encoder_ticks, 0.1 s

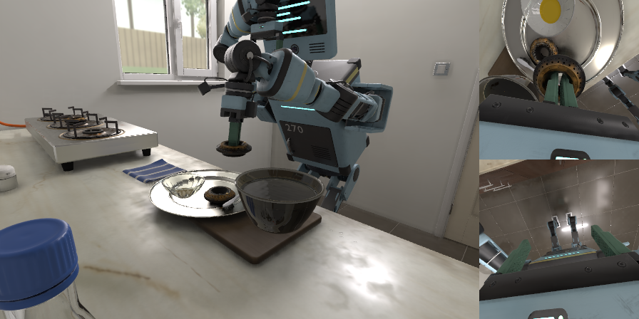R joints 164 12 -74 82 -49 115 -94, 364 -28 363, 0 0 -100, 0 -100 0, 110. L joints 128 9 -61 36 65 -105 -35, 709 187 137, 12 0 -99, -84 -52 -11, 6. Torso joints 325. Camera 1132 652 299, -66 -69 -29, -73 69 2
3910,2188,1209,2986,1489,3360,976,110,3500,2153,1354,2461,2787,854,1648,6,325

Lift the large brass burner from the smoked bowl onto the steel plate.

3910,2188,1209,2986,1489,3359,976,110,3501,2092,1359,2425,2781,861,1665,12,326
